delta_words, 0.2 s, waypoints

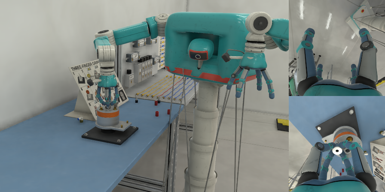R -144 378 1252, 4 100 2, 1 -2 100, 17, tips 0 -14 123, 16 0 122, 0 16 123, -14 0 123. L 348 231 950, 0 100 0, -71 0 71, 126, tips 0 73 123, 73 0 123, 0 -73 123, -73 0 123. Base. Camera 536, 1 26 96, 100 -3 0

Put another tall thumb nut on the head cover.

R right 1 down 1 near 1 tipaway 0 close 15t499524484i468501476m497466475r534501474 L right 0 B500500500
